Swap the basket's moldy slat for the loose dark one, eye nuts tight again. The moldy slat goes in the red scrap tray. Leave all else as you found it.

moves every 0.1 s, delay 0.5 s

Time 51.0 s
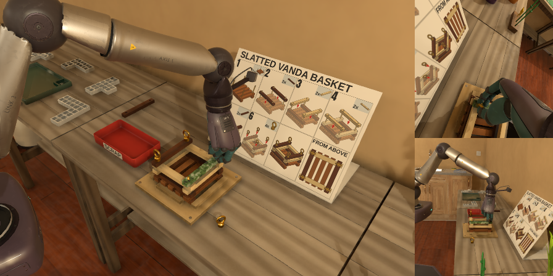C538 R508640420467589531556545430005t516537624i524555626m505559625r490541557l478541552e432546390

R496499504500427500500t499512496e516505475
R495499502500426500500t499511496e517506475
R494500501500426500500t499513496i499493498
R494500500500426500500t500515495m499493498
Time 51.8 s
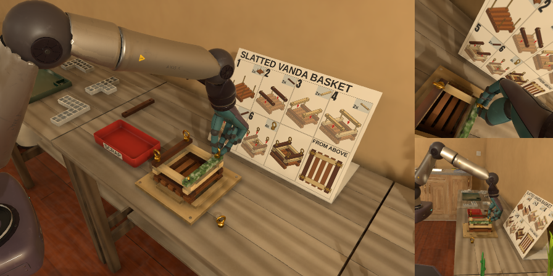C538 R508640421476589462559545567006t516537624i524556625m506559625r490543556l478542551e439546374

R496500493499426500500
R498500493499426500500
R499500492499426500500
R500500492499426500500
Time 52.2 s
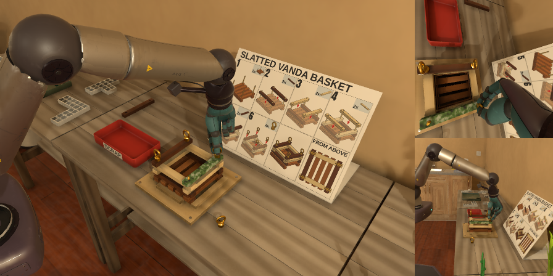C538 R507640421509589455496545589005t516537624i524556626m506558625r490543556l478542551e445549366

R502500493498427499500
R502500494498440499500t498515494i498490496e509510493
R502500497499463499500
hold
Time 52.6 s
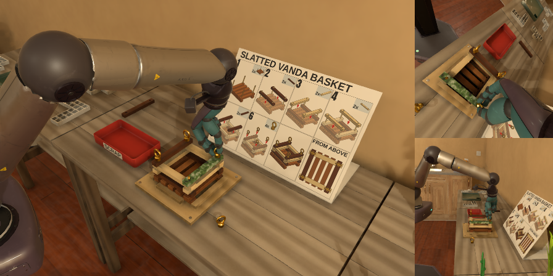C538 R507639420543589483424545546005t516538624i524557626m506559625r490543556l478542551e449553360

R501500499499495499500
hold
hold
R499499500500500500500
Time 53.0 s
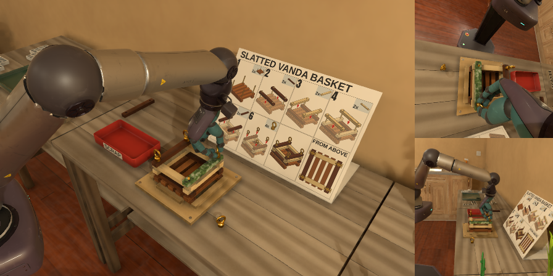C538 R507639420541589520415546474005t516538624i524557626m506559625r490543556l478542551e452556357

hold
hold
hold
R500500500500502498500t498513495i498492497m500494497
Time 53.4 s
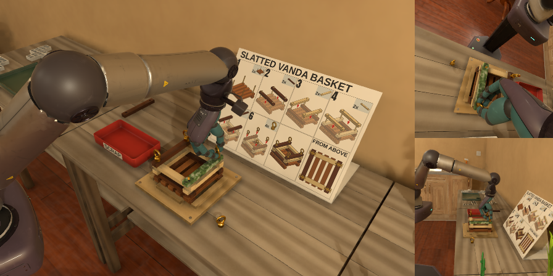C538 R507639420537589526420545461005t516538624i524557626m506559625r490543556l478542551e453558356

R500500500500504498500t499505498i499497499m500497499
R500499501500512498500t500499500i500501500m500501500
R500498502499523498500t500497500i500503500m500503500
R499498503499542499500t500496500i500504500m500504500
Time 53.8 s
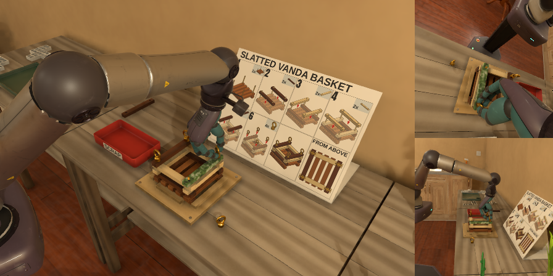C538 R507639420536589526419544461005t516538624i524557626m506559625r490543556l478542551e453558356

R499497504500558500500t500486500i500515499m500513499r500498504l500499503
R499498505501568500500i499517499m500515500r500499504
R500498505501572500500t499490500i499512499m500507500r500498507l501498505
R500499505500573500500i500502500l500499503
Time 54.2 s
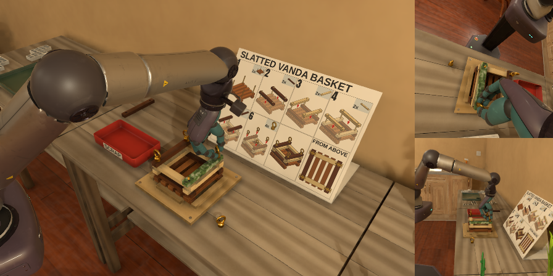C538 R507639420540589523417545467008t516537624i524558626m506561625r490543556l478542551e453557356

R502499504501573500500r500501503l500500503
R503499504501573500500i500497500m500499500r500500502l500500503
R504499502501573500500i500498500r500500502l501500502
R504499502501573500500
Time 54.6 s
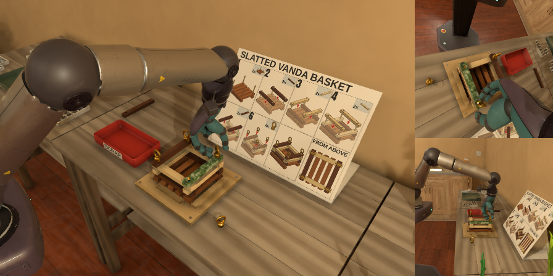C538 R507639420545589493415546525035t516524624i524574625m506575625r490542559l478540554e451555359

R505499500501573500500r500499501l501500501
R505499499501573500500e486492519
R505499498500573500500e486493520
R505499497500573500500
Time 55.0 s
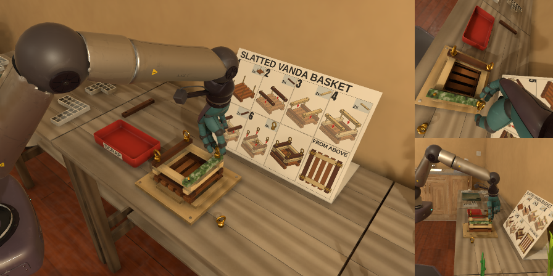C538 R507639420524589461464546582037t515521624i524573625m506573625r490541564l478540558e447551364

R504499496500573499500
R503499495500573499500
R502499494500573499500
R501499494500574500500
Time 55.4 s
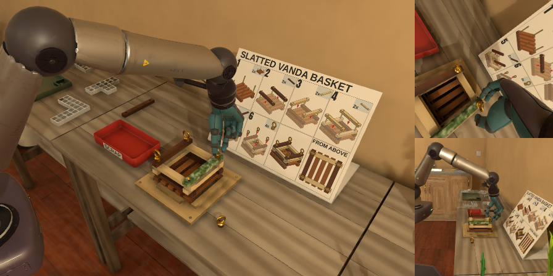C538 R508639420490589456530545584036t515521624i524572625m506573625r490540566l479539559e441547370

R500499493500574500500
R498499494500573500500
R497499494500573500500
R496499495500573500500
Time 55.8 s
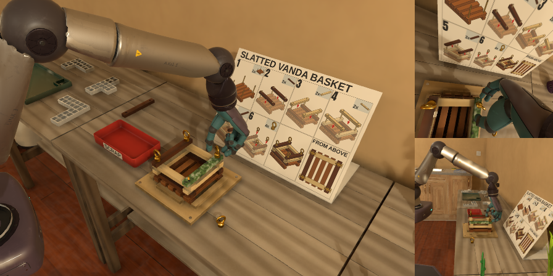C538 R508639420458589483586545522036t515521624i524572625m506573625r490540566l479539559e437545378

R495500495500573500500e496504515
R494500496500573500500e498505513
R494500497500573500500
R494500499500573501500
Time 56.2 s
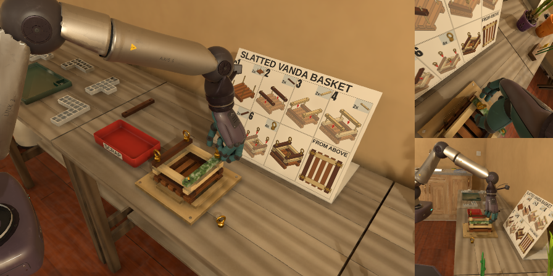C538 R508639420460589522572546448036t515521624i524572625m506573625r490540566l479539559e433545386

R494501500500573501500
R494502502500573501500
R495503502500570500500
R496501502500549500500
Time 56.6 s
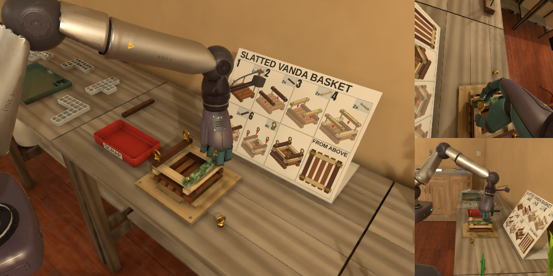C538 R508639419491589545507546411036t515521624i524572625m506573625r490540566l479539559e430546391

R497501500501526500500
Ri500502501
Ri500503501
R500500499
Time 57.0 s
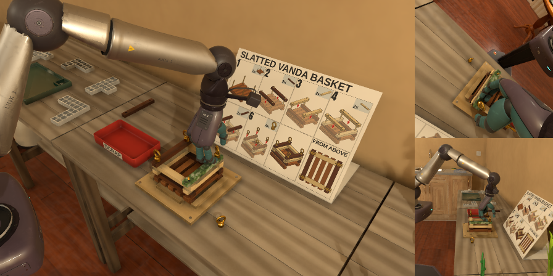C538 R507639420524589539444546431036t515521624i524572625m506573625r490540566l479539559e430548396

R500500499500500500500i500504501
Ri500505501
Ri500505501
Rt500504500i500496500m500495500
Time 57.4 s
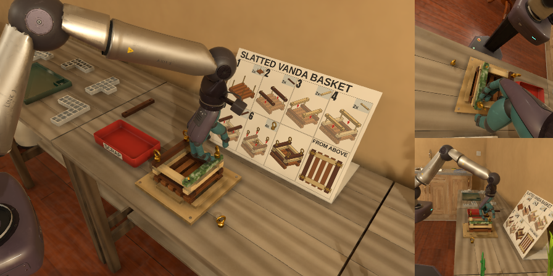C538 R507639420539589525420546461035t515521624i524570625m506573625r490540566l479539559e429549398

hold
Ri500495500m500495500
Rt500503500i500495500m500495500
Rt500503500i500495500m500495500
Ri500495500m500495500
Rt500503500i500495500m500495500
Rt500503500i500499500m500495500
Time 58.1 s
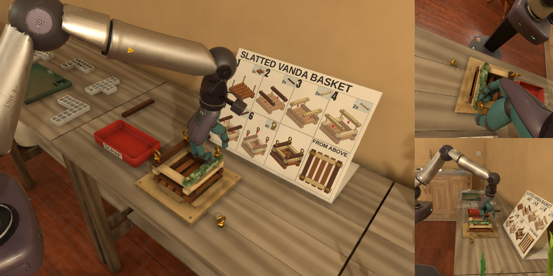C538 R507640420539589525420546462029t515524624i524568625m506569625r490540566l479539559e429549398

Rt500504500m500495500
Rt500504501m501500500
Rt500504500m500501499
Rt500505500
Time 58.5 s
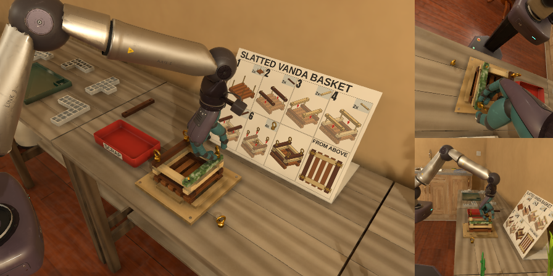C538 R507640420539589525420546461020t515527624i524562626m506563625r490540566l479539559e429549398

Rt500505500
Rt500504500
Rt500505500
Rt500505500
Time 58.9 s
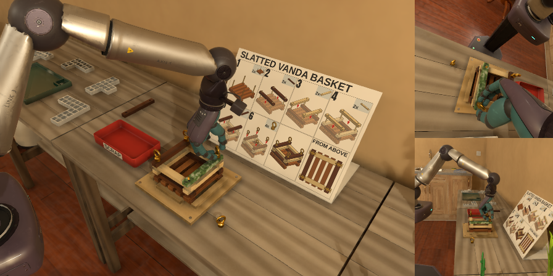C538 R507640420539589525420546461014t515531624i524561626m506560626r490540566l479539559e429549398

R500500499500494500500t500503498i500497499m500498499
R500500498500483501500t500508496i499494498m500495498r500501498l500500498
R501500497500466501500t501513494i499492497m500493497r500500497
R503499496500448500500t501514495r500500497l500500497
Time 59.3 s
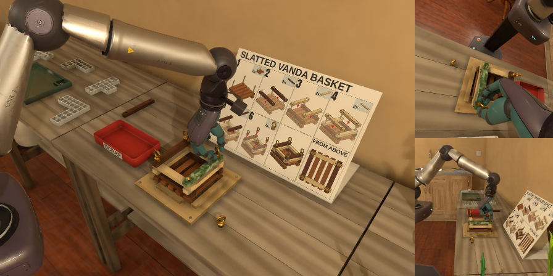C538 R507640420539589525420546461010t515537625i524562626m506562625r490540566l479539559e429549398

R504499496500436499500i499493498m500493497r500500497
R505498497500430499500t499514495r500500497l501501498
R506499498500428499500t498508497i499495499m500495498r500500497l501501498
R506499499500427499500t498509497r500500497l500501498
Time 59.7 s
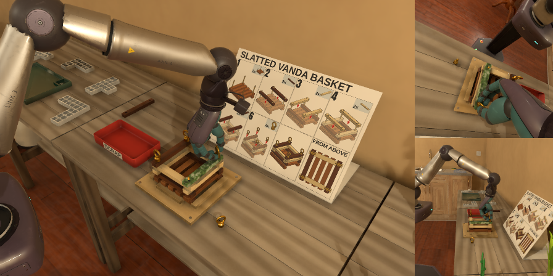C538 R507640420537589528423546456007t516539624i524560625m506561625r490540565l479540559e429549398

R506499501500427499500t498508497l500500498
R505499502500427500500r500501497l500500498
R504499503501427500500t499509497l500501498
R503499504501427500500e509496478
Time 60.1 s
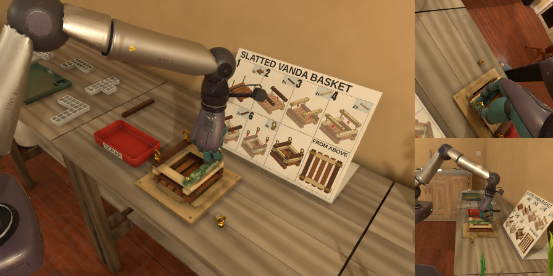C538 R507640420506589545476545414005t517540623i524559625m506561625r490540561l479540555e430548395

R502499505501427499500i499496499r499501499l500501499
R501499505501427499500
R500499505501427500500
R498499505501427500500r500502499
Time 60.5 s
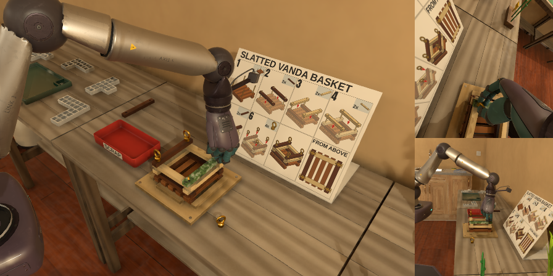C538 R508640420469589533550545426006t516539624i524559625m506560625r490541557l479541552e432547390

R497499505501427500500
R496499504501427500500t499511496
R495499503500427500500t499510497
R494499502500427500500
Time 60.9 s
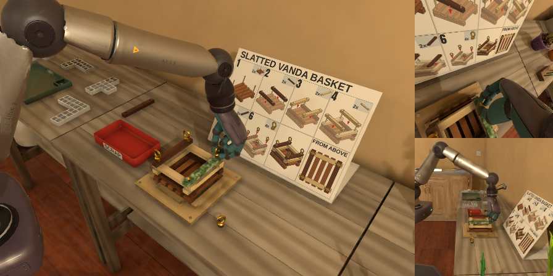C538 R508640420454589498589545491006t516539624i524559625m506560624r490542556l478542551e434545383

R494499501500427500500t499512496i499495498
R494499500500427501500t499510496i499496498m500496498
R494499498500426501500t499512495m500495498
R494499497500426501500t499511496m500496498e518514479
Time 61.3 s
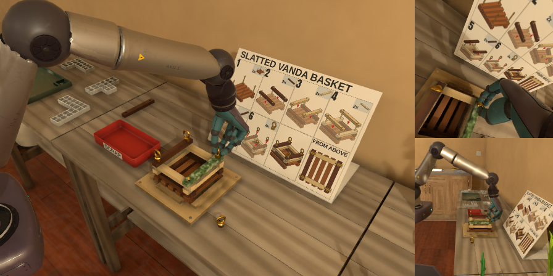C538 R508640420472589464564545562006t516539624i524559625m506560624r490543556l478542551e438546376

R494499496500427501500
R495499495500427501500t498512496i499494498m500495498
R497499495499427500500t498513495i499493498m500494498
R498499494499427500500t498514495
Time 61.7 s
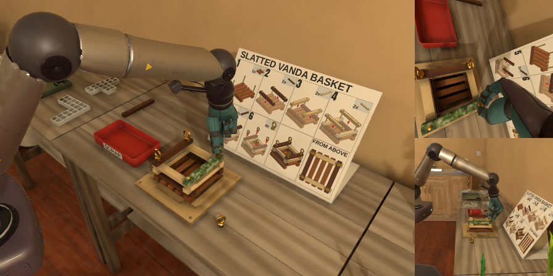C538 R507640421509589455495546589006t516539624i524559625m506560624r490543556l478542551e443548368

R499499494499427500500
R500499494499427500500m500493497
R501500495499440500500
R501500497499463499500
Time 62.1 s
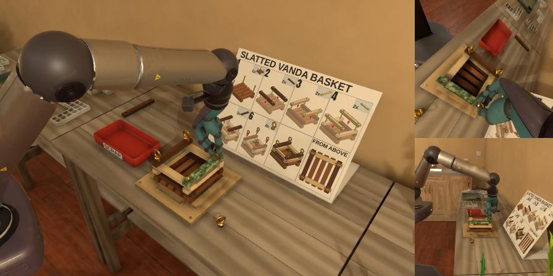C538 R507640420540589478428545553005t516539624i524559625m506560624r490543556l478542551e449552361

R500500498
hold
hold
hold
